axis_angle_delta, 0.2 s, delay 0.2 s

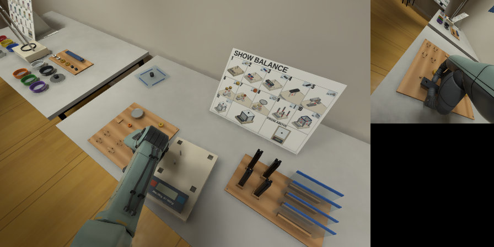R 386 451 21, 0 0 -100, -12 99 0, 8, tips 22 37 128, 24 73 130, 8 54 77, -13 51 69. Base. Camera 347 68 661, 34 50 -79, 80 -60 -3

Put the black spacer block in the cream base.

position: 0.0 0.0 0.9; rotation: -0.68 0.68 0.27 0.1; gripper: 0.4; thumb: 0.0 0.2 -0.1; index: 0.0 -0.4 -0.1; middle: 0.0 0.0 0.0; ring: 0.0 0.0 0.0
